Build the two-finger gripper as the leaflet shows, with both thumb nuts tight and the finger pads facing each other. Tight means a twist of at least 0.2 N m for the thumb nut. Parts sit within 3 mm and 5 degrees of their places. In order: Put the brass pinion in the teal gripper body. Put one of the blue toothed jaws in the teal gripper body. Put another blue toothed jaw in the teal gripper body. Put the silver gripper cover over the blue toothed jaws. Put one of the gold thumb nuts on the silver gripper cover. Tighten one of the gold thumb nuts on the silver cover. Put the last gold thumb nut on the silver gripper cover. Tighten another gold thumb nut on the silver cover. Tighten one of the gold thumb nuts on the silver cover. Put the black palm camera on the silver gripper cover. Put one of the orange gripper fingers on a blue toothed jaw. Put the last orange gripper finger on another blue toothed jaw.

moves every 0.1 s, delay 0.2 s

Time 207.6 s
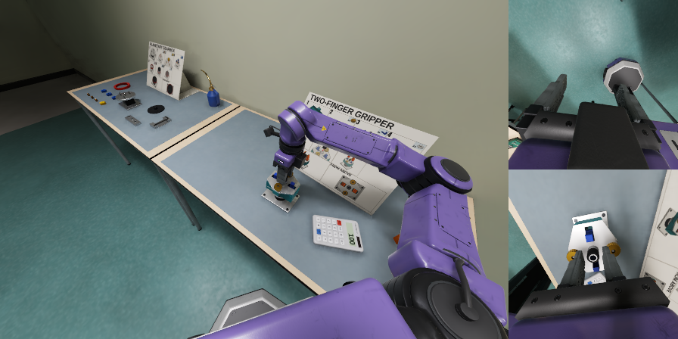C548 R524608343499600500562500579031e600572313 L360570288500600499597500525094e367556214 E485548

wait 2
R501490499
R504480497500501500500
R518473493500506500500
R533474487500512500500
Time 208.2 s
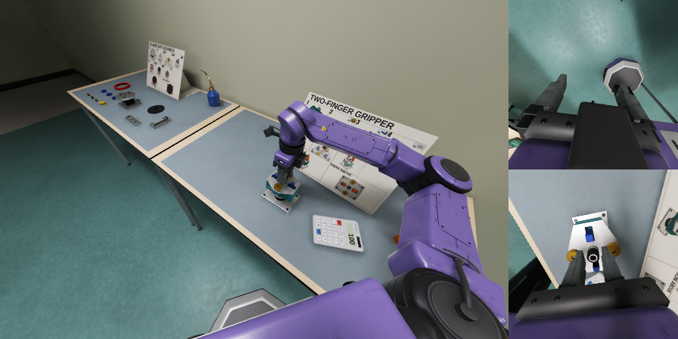C548 R525606343499600500562500579031e600570312 L360570288500600499597500525094e367556214 E485548

R547482483500516500500
R554491481500517500500
R556498480499516500500
R556500479499515499500
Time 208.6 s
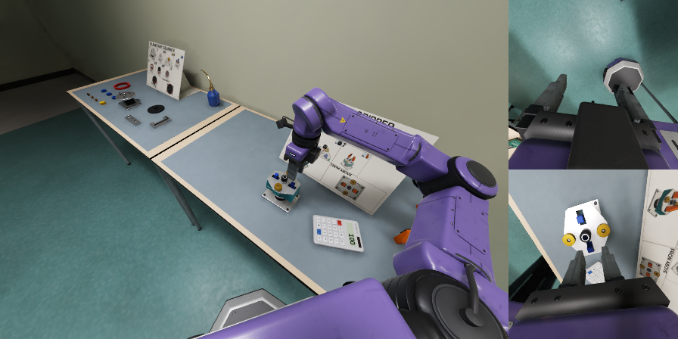C548 R536598339499600501572500570031e611568303 L360570288500600499597500525094e367556214 E485548

R556500479499515499500
R556499478499515499500
R556499478500515500500
R555499476500514500500
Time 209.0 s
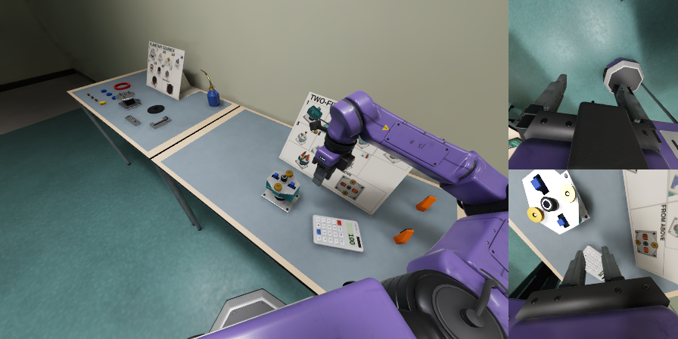C548 R555598332499600500583500555031e623568284 L360570288500600499597500525094e367556214 E485548

R554501475499514499500e516499436
R553501474499514499500
R553502474499513499500
R553502474500513499500
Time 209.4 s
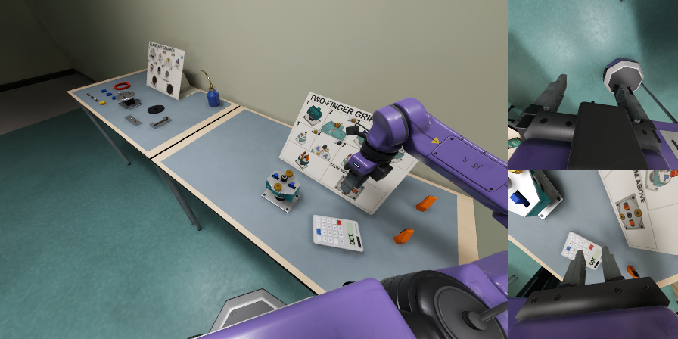C548 R573598324499600501592501540031e629568263 L360570288500600499597500525094e367556214 E485548

R554502474500513499500
R555502474499514499500
R557503477499515500500
R558504480499515500500
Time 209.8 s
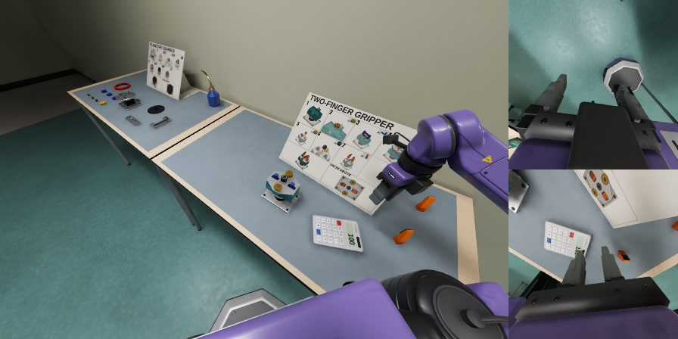C548 R589599316499600501596500527031e629569246 L360570288500600499597500525094e367556214 E485548

R558506485500516500500e489495465
R558508489500516499500
R559509493500517499500
R559511497499517499500
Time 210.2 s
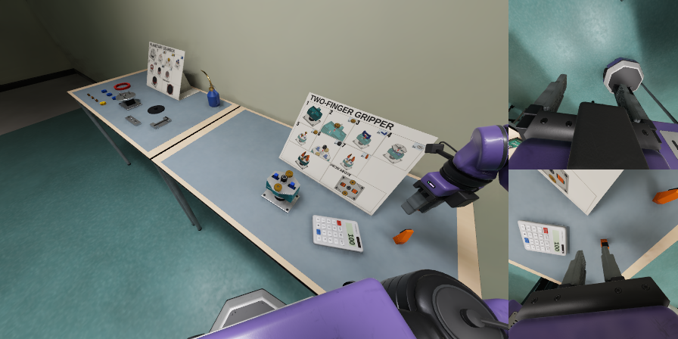C548 R611601308499600501600501507031e625569228 L360571288500600499597500525094e367556214 E485548

R558513505499518499500
R555516513500518499500
R550519524500518499500
R544522532500518499500
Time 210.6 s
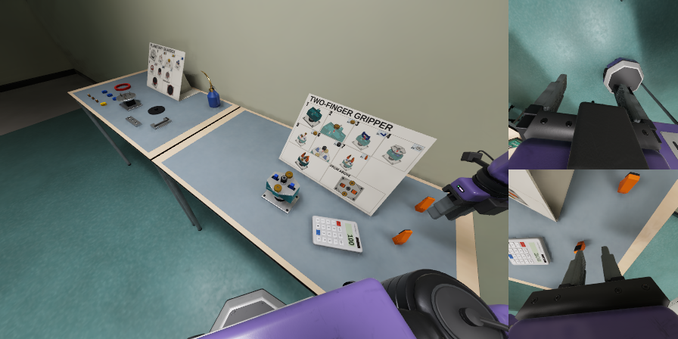C548 R628604308499600500599501489031e624569227 L360572288500600499597500525094e367557214 E485548

R536524539500516499500
R530524542500514499500
R521520539500511499500
R514515532500508498500
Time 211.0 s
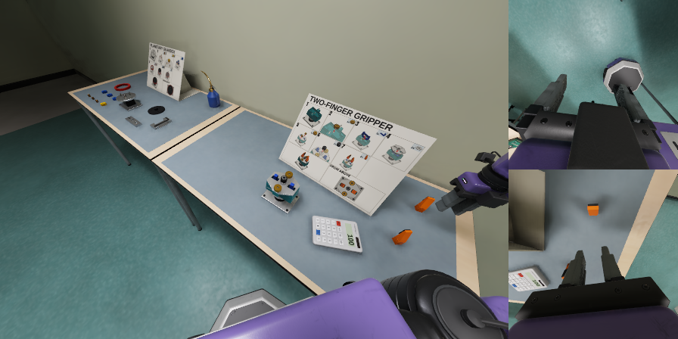C548 R645612319498600500594501466031e628571240 L360571288500600499597500525094e367557214 E485548

R507509519501505498500
R503504509
hold
hold
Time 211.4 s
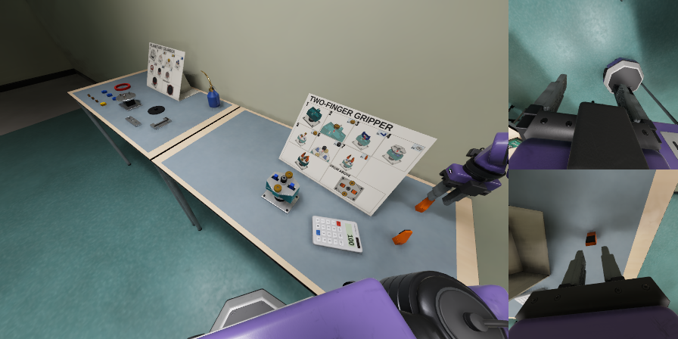C548 R650617329499600500591500458031e629572248 L360571288500600499597500525094e367557214 E485548

R500500501500500500500
hold
hold
R500504500e500507501
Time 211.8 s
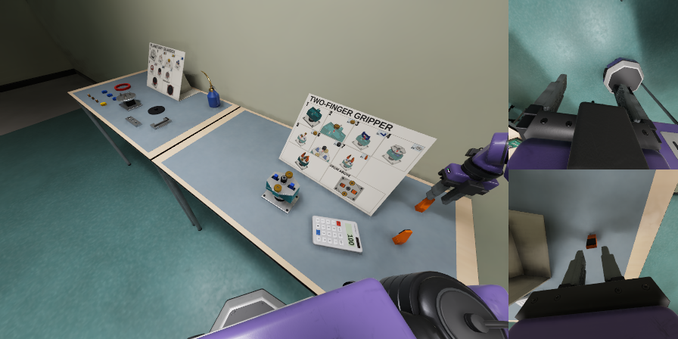C548 R650617329500600501591500458031e630572249 L360571288500600499597500525094e367557214 E485548

R500508500
R499515501
R498518501
R499522501500499500500
